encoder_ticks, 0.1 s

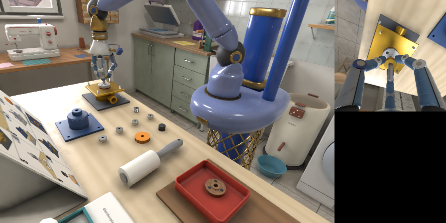R joints 33 35 -13 85 9 61 -42, 448 -346 114, 0 0 -100, 99 -11 0, 25, tips 0 -20 146, 18 10 146, -18 10 146. Torso joints 558. Base. Camera 801 448 410, -60 -64 -48, -75 65 6
2422,2448,1899,3018,2147,2738,1575,25,0,-20,146,18,10,146,-18,10,146,558,0,0,2048

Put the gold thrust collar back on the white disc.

2421,2452,1899,3023,2148,2729,1575,10,0,-15,145,11,6,144,-10,7,143,558,0,0,2048
